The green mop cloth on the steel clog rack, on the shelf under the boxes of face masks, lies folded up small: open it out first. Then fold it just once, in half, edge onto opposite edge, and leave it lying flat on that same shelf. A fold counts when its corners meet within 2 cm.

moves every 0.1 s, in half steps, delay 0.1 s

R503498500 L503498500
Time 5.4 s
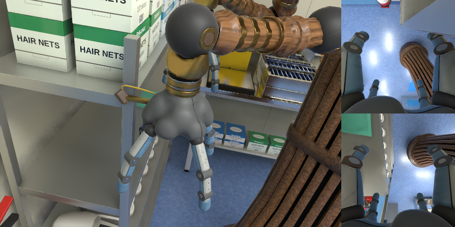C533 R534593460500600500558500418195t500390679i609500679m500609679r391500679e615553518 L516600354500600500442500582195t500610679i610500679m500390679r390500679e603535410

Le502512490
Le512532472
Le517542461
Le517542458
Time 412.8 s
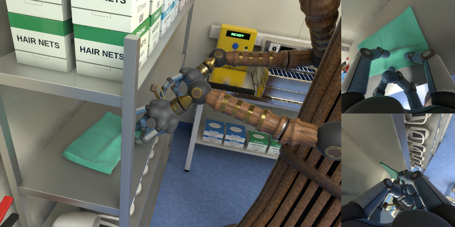C533 R519643497430559459551500414000t500534622i512500679m500554679r456500679e667578504 L490652446429571502500498600044t500537679i545500679m500473678r526500613e633603396

L501490498m498508500
L504478498500502500500m499505500
L505470493500504500500m501499501
L501470484498508499500m502496501
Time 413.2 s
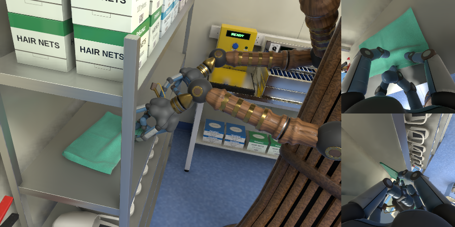C533 R519643497431559459551500414000t500534622i512500679m500554679r456500679e667578504 L491649445429571502501498600037t500537679i545500679m498480679r526500613e633604395

L500472476497510500500m502495500
L499484480500506500500
hold
hold
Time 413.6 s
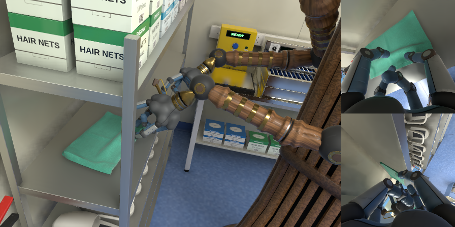C533 R519643497430559459551500414000t500534622i512500679m500554679r456500679e667578504 L491645442430571506506498600041t500537679i545500679m500476679r526500613e634605393

L500494490500502500500
L498488474500506500500
L494484452499510502500
L491480433499512502500
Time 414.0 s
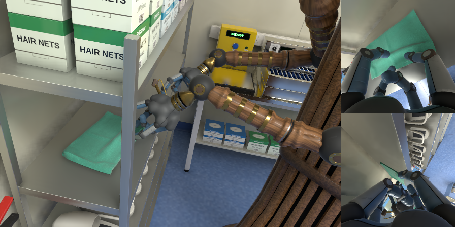C533 R519643498431559459551500414001t500534622i512500679m500554679r456500679e667578504 L490643439430571508510499600042t500537679i545500679m500476679r526500613e634606390

L488482419500512500500
L487486420500510500500
L489492432500508500500
L492492445500506500500
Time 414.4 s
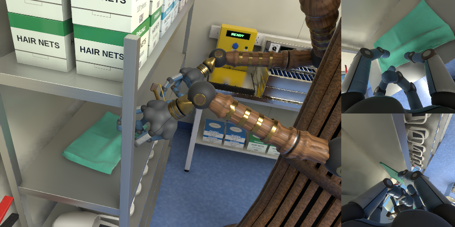C533 R519643497430559459551500414000t500534622i512500679m500554679r456500679e667578504 L487640422430571513518500598042t500537679i545500679m500475679r526500613e634609382

L495494462500504500500
L499498477
hold
L502498497
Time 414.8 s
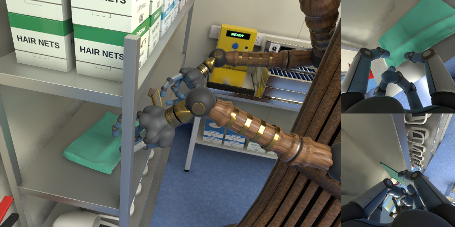C533 R519643497431559459551500414001t500534622i512500679m500554679r456500679e667578504 L486639415431571515520499598042t500537679i545500679m500475679r526500613e634609380

hold
hold
Lt500516500r499500509
Lt500520501r494500515
Lt500520501r494500515
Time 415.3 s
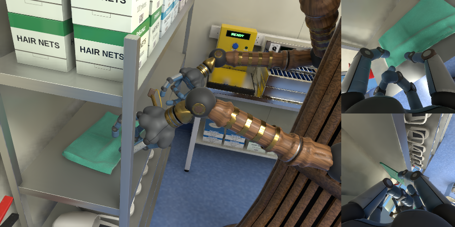C533 R519643497431559459551500414000t500534622i512500679m500554679r456500679e667578504 L486639415431571515520499598049t500545679i545500679m500475679r526500617e634609380

Lt500522500r493500515
Lt500517499r492500514
Lr491500514
Lr490500514
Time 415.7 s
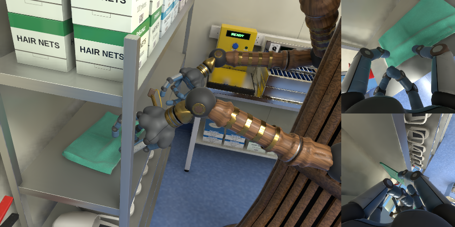C533 R519643497431559459551500414000t500534622i512500679m500554679r456500679e667578504 L486639415431571515520499598073t500568680i545500679m500475679r518500633e634609380

Lr489500514
Lr489500513
Lr490500511
Lr493500509
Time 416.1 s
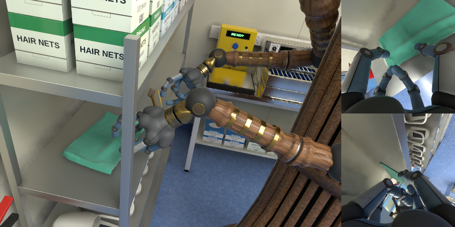C533 R519643497431559459551500414001t500534622i512500679m500554679r456500679e667578504 L486639415431571515520499598077t500572679i545500679m500475679r505500652e634609380

Lr495500507
Lm500508500r497500506
Lm500517491r497500506
Lm500517491r497500506
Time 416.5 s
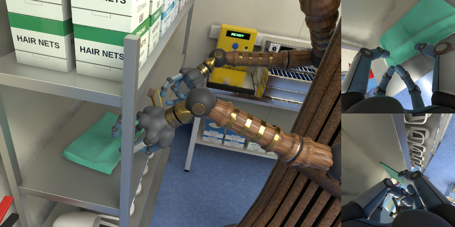C533 R519643497431559459551500414000t500534622i512500679m500554679r456500679e667578504 L486639415431571515520499598076t500572679i545500679m500476679r499500660e634609380

Lm500517490r496500505
Lm500516489r495499506
Lm500516489r495498506
Lm500516489r495497506
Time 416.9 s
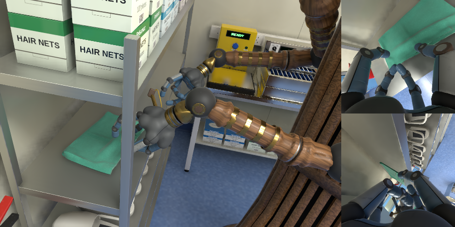C533 R519643497431559459551500414001t500534622i512500679m500554679r456500679e667578504 L486639415431571515520499598062t500572679i545500679m500490672r496504666e634609380

Lm499515489r495496506
Lm498515488r496495505
Lm497514488r497496504
Lm498513487r497499504
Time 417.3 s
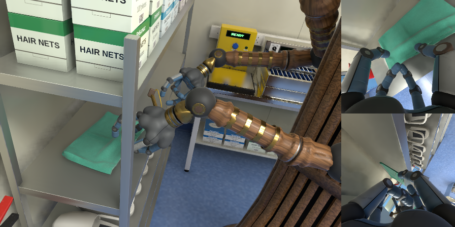C533 R519643497431559459551500414000t500534622i512500679m500554679r456500679e667578504 L486639415431571515520499598047t500572679i545500679m501506660r487501674e634609380

Lm500512486r496500504
Lm500512486r497500503
L500500497m500511485
L493500495498502499500m500508487
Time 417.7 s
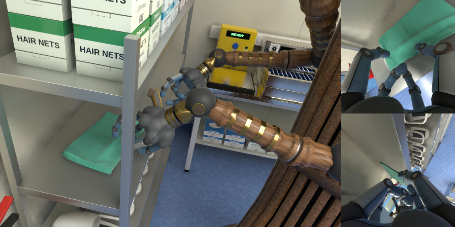C533 R519643497431559459551500414000t500534622i512500679m500554679r456500679e667578504 L486639415431571515520499598034t500572679i545500679m500519647r483500679e634609380

L483500493498502496500m500505490
L465504490499500492500m500502492
L450508484498500489500m500501493
L445512484498502486500m500501494
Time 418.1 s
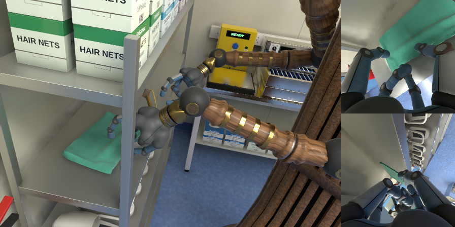C533 R519643497430559459551500414000t500534622i512500679m500554679r456500679e667578504 L480640413434574514521500598026t500572679i545500679m500527632r483500679e625605384

L449516486498502486500m500500494
L459518489498502489500m500500494
L470518491497500491500m500500494
L482514495m500500494
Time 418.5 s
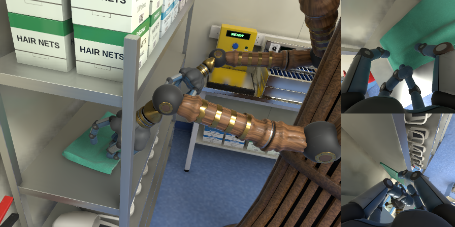C533 R519643497431559459551500414000t500534622i512500679m500554679r456500679e667578504 L469645410442581513522500597025t500572679i545500679m500527624r483500679e612597387

L491508499500500497500m500499494
L497502498m500499494
Lm500499494
hold
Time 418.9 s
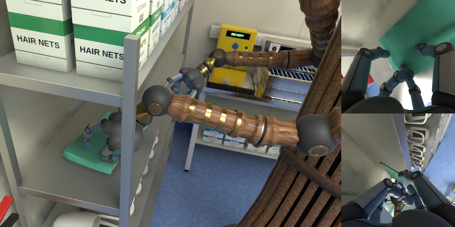C533 R519643497431559459551500414001t500534622i512500679m500554679r456500679e667578504 L467647410444582513522500597026t500572679i545500679m500526616r483500679e609595387

hold
Lm500500499
Lm500500499
L504498501
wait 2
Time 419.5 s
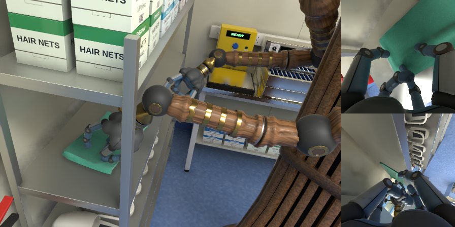C533 R519643497431559459551500414001t500534622i512500679m500554679r456500679e667578504 L467647410444582513522500597027t500572679i545500679m500526614r483500679e610595387

hold
L503502500
L503506500
L503510500
L504512501
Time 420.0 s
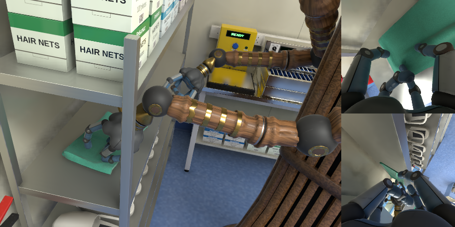C533 R519643497431559459551500414000t500534622i512500679m500554679r456500679e667578504 L467648410444582513522500597027t500572679i545500679m500526614r483500679e610595387

L507508500
L513502499
L518498498
L522498496
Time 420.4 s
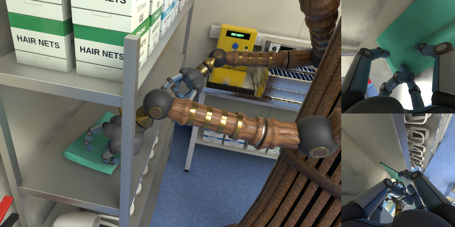C533 R519643497431559459551500414001t500534622i512500679m500554679r456500679e667578504 L469650410444582513522500597027t500572679i545500679m500526614r484500679e612597387

L525498496
L529498496
L533498498
L534500497
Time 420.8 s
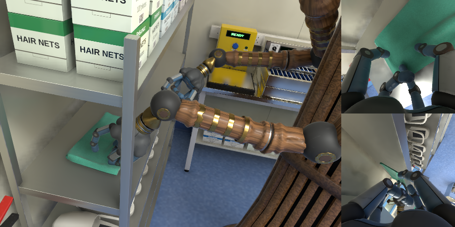C533 R519643497431559459551500414000t500534622i512500679m500554679r456500679e667578504 L474649410444582513522500597027t500572679i545500679m500526614r483500679e618601385

L532498496e524512500
L529498496
L520498499
L513500499
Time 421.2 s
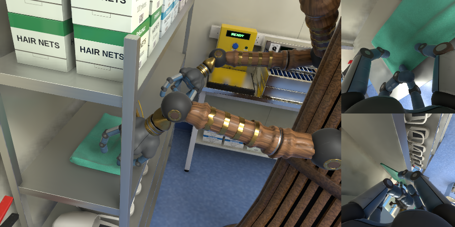C533 R519643497431559459551500414000t500534622i512500679m500554679r456500679e667578504 L481649409444582513522500597027t500572679i545500679m500526614r483500679e623604384

hold
hold
hold
hold
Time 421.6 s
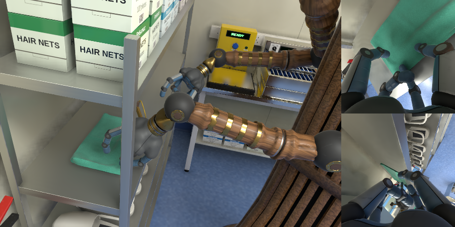C533 R519643497431559459551500414000t500534622i512500679m500554679r456500679e667578504 L481650409444582513522500597027t500572679i545500679m500526614r483500679e623604384

L503494500
L501490498
L497488500
L489488502
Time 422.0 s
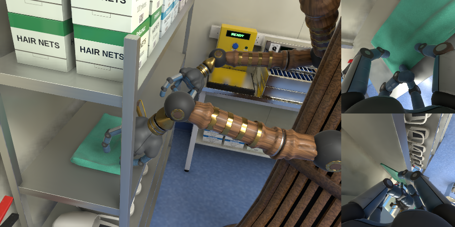C533 R519643497431559459551500414000t500534622i512500679m500554679r456500679e667578504 L481649409444582513522500597027t500572679i545500679m500526614r483500679e623604384

L470490501
L457496499
L466502500
L483508500
